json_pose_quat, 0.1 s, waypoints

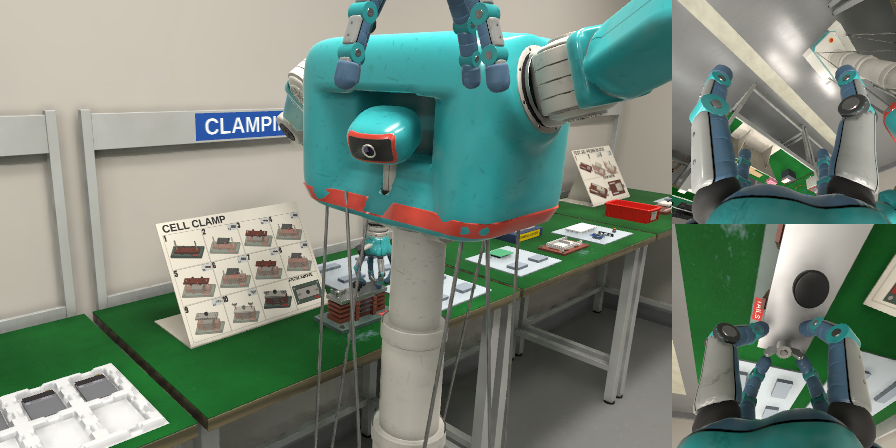R -256 -350 89, 0 0 -100, -48 -88 0, 48, tips 0 -31 123, 31 0 123, 0 30 123, -31 0 123. L 427 336 615, 0 0 -100, 0 -100 0, 126, tips 0 73 123, 73 0 123, 0 -73 123, -73 0 123. Base. Camera 778 636 614, -65 -72 -25, -75 67 2
{"right": {"position": [-0.256, -0.350, 0.089], "rotation": [0.000, -0.969, 0.247, -0.001], "gripper": 0.048, "thumb": [0.000, -0.031, 0.123], "index": [0.031, 0.000, 0.123], "middle": [0.000, 0.030, 0.123], "ring": [-0.031, 0.000, 0.123]}, "left": {"position": [0.427, 0.336, 0.615], "rotation": [0.000, 1.000, 0.000, -0.001], "gripper": 0.126, "thumb": [0.000, 0.073, 0.123], "index": [0.073, 0.000, 0.123], "middle": [0.000, -0.073, 0.123], "ring": [-0.073, 0.000, 0.123]}, "base": [0.000, 0.000, 0.000]}

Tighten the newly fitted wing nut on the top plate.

{"right": {"position": [-0.257, -0.350, 0.089], "rotation": [0.000, -0.997, -0.075, 0.000], "index": [0.030, 0.000, 0.123], "middle": [0.000, 0.031, 0.123], "ring": [-0.030, 0.000, 0.123]}, "left": {"position": [0.426, 0.335, 0.616], "rotation": [0.000, 1.000, 0.000, 0.000]}}
